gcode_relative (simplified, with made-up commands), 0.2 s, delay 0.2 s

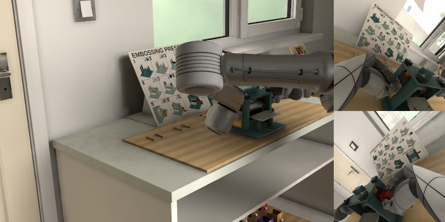R 551 -88 854, 3 97 -24, 100 -3 0, 25, tips 16 32 133, 26 73 136, 7 73 135, -11 46 61. L 560 103 832, -3 -93 -37, -100 3 0, 5, tips 17 -40 134, 26 -61 135, 7 -61 135, -11 -43 71. Base. Camera -283 1229 1281, 69 -67 -29, -70 -71 -3

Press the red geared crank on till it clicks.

T1 G91 G1 X0.0 Y-0.6 Z-0.1 A0.0 B0.0 C0.0 S38.7
T1 M100 (thumb) -0.4 -6.0 0.7
T1 M100 (index) 0.2 6.4 1.0
T1 M100 (middle) -0.3 4.7 0.2
T1 M100 (ring) 0.0 -1.3 5.7
T2 G91 G1 X-0.6 Y20.2 Z14.6 A0.0 B0.0 C0.0 S7.3
T2 M100 (index) -0.2 3.9 -0.2
M100 (base) 0.1 -0.2 -0.1
